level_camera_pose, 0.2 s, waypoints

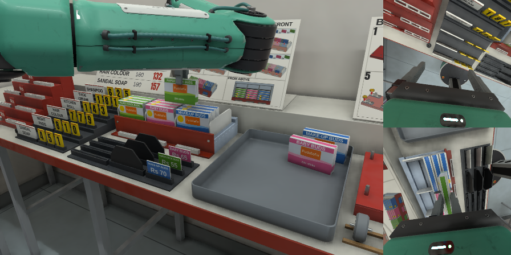R -40 194 867, -7 99 -10, -53 -12 -84, 18. L -584 124 995, 0 100 0, 95 0 -33, 110. Base. Camera 1226, -2 38 93, 100 5 0
R490548467493599490447488416018 L354531499500600500595500467110 B500500500

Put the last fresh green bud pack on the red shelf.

R482548478492599489447487416014
